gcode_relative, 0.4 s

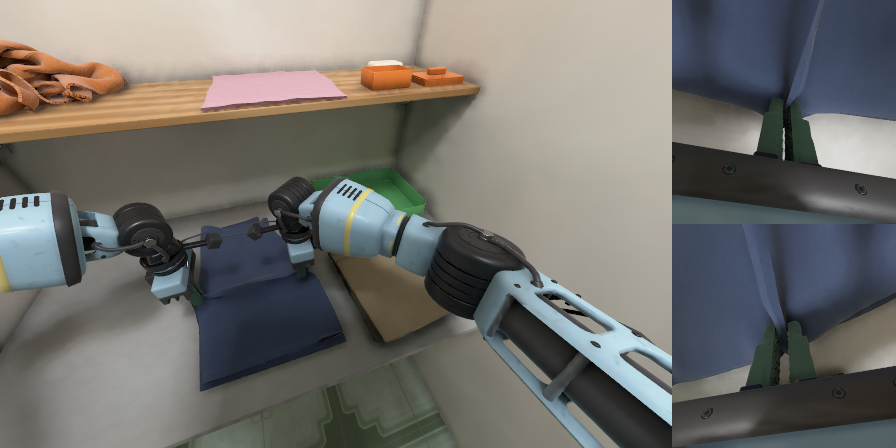R 563 65 843, -1 3 -100, 96 28 0, 10. L 498 288 844, 0 -4 -100, -96 -28 1, 5. Base. Head -3 42. Camera 196 -4 1321, 74 -4 -67, -5 -100 0

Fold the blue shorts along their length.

T1 G91 G1 X-0.6 Y-0.6 Z15.0 A0.0 B0.0 C0.0 S5.5
T2 G91 G1 X-0.4 Y-0.2 Z15.0 A0.0 B0.0 C0.0 S0.0
